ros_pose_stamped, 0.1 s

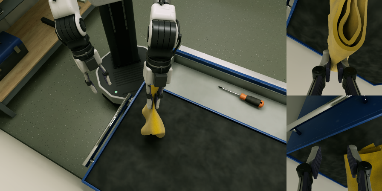R 647 -177 1112, 36 12 -92, -31 95 0, 42. L 790 -31 1152, 37 -24 -90, 17 97 -20, 9. Camera 1087 -117 1766, -47 9 -88, 28 96 -5
right_pose: {position: {x: 0.6467, y: -0.1774, z: 1.1125}, orientation: {x: -0.153, y: 0.969, z: 0.031, w: 0.191}}
right_gripper: {position: 0.0424}
left_pose: {position: {x: 0.7904, y: -0.0313, z: 1.1519}, orientation: {x: 0.062, y: 0.972, z: -0.113, w: 0.197}}
left_gripper: {position: 0.0092}

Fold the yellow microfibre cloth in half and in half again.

right_pose: {position: {x: 0.6464, y: -0.1775, z: 1.1126}, orientation: {x: -0.153, y: 0.969, z: 0.031, w: 0.192}}
left_pose: {position: {x: 0.7909, y: -0.0179, z: 1.1252}, orientation: {x: 0.061, y: 0.971, z: -0.121, w: 0.199}}
left_gripper: {position: 0.0059}
